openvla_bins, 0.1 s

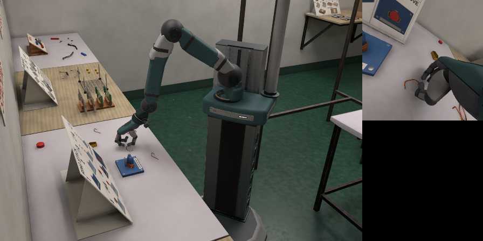R -263 126 1688, -1 92 40, -100 1 -5, 3, tips 18 34 106, 18 60 108, 6 44 74. Base. Camera 916, 2 -88 -47

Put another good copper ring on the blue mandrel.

128 131 129 128 128 128 7 128 128 128 128 128 128 128 128 128 128 128 128
